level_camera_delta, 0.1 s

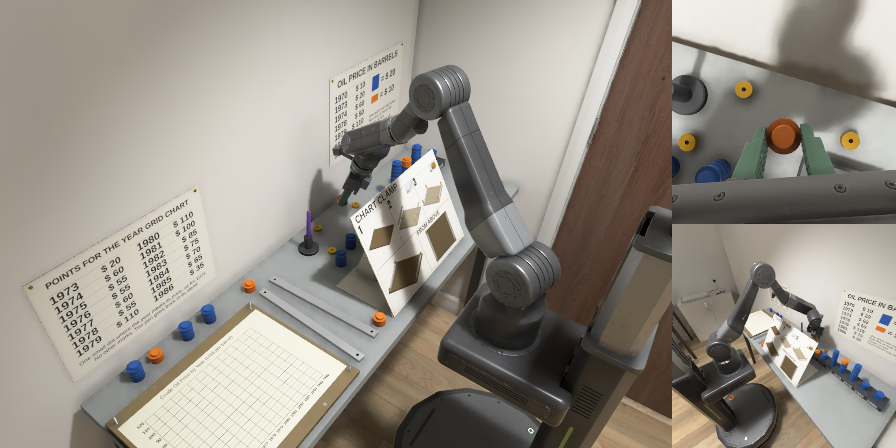R 31 925 1287, -38 92 10, 25 0 97, 32. Base. Camera 1011, 0 62 78, 100 -1 0

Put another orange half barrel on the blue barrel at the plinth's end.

R531486543500509500468 B500500500
